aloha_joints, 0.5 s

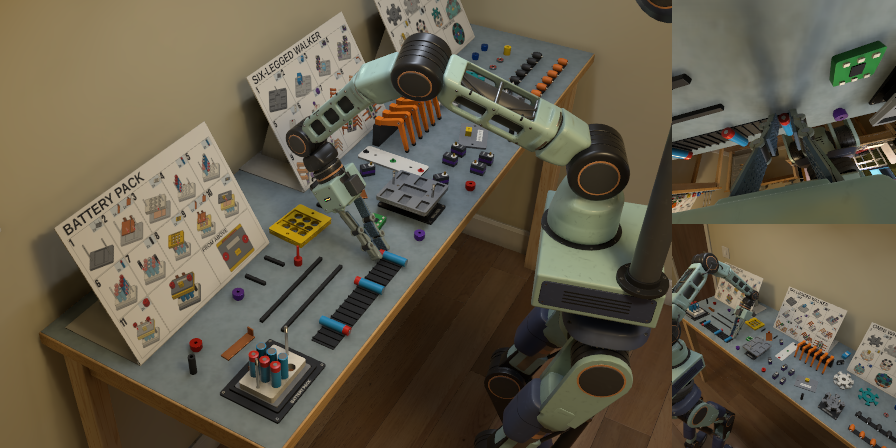R joints -7 59 -21 83 21 80 -6, 430 -21 26, -59 16 -79, -27 -96 0, 21. Torso joints 405. Base. Camera 150 1352 1173, 21 -76 -61, -96 -26 1
[-0.117, 1.037, -0.359, 1.454, 0.368, 1.396, -0.109, 0.15, 0.405, 0.000, 0.000, 0.000]

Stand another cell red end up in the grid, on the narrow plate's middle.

[-0.115, 1.040, -0.358, 1.451, 0.371, 1.394, -0.105, 0.00, 0.405, 0.000, 0.000, 0.000]
